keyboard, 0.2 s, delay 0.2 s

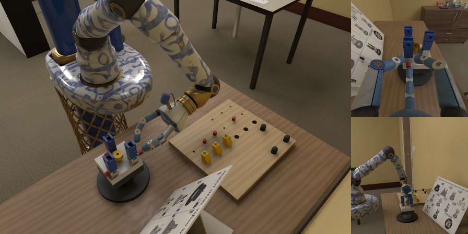R -98 570 464, -73 31 -60, -43 47 77, 24, tips 0 -20 146, 17 10 147, -18 10 147. Base. Camera 704, -1 71 71, 100 2 0

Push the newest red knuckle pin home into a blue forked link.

> a3 r1 s3
